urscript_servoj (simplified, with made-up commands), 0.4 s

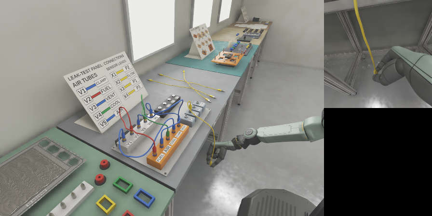R joints 6 -2 57 69 -26 -32, 509 101 602, 13 64 -76, 96 -27 -7, 1, tips 19 41 149, 22 69 150, 8 52 89, -13 49 79. Torso joints 692. Base. Camera 373 808 1410, 45 -70 -55, -85 -53 -2
servoj([0.0962, -0.0381, 0.9925, 1.2126, -0.4558, -0.5530])
rq_move(253)
set_thumb([0.019, 0.041, 0.149])
set_index([0.022, 0.069, 0.150])
set_middle([0.008, 0.052, 0.089])
set_ring([-0.013, 0.049, 0.079])
set_torso([0.692])
set_base([0.000, 0.000, 0.0000])

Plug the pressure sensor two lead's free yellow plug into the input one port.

rq_move(255)
set_thumb([0.023, 0.068, 0.138])
set_index([0.026, 0.042, 0.138])
set_middle([0.008, 0.052, 0.082])
set_ring([-0.013, 0.049, 0.073])
